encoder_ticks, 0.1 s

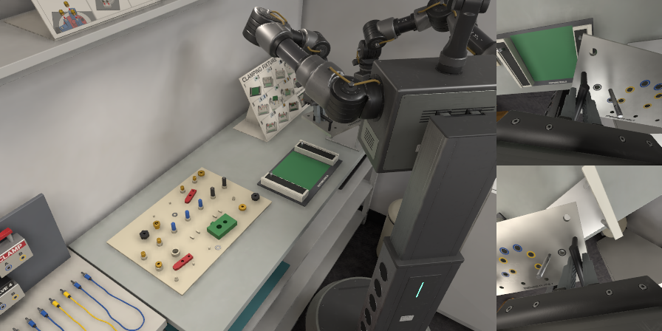R joints 109 -10 -127 76 -58 35 -32, 531 -4 203, -12 -6 -99, 48 -88 -1, 13. L joints 109 34 -121 120 -59 17 22, 413 214 197, -21 -13 -97, 48 -88 2, 13. Torso joints 854. Base. Camera -872 630 1043, 77 -8 -63, -11 -99 0
3293,1934,599,2913,1384,2442,1684,13,3292,2440,666,3415,1381,2244,2294,13,854,0,0,2048

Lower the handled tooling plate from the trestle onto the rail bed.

3298,1935,600,2916,1380,2445,1683,0,3301,2436,669,3415,1372,2260,2295,0,855,0,0,2048
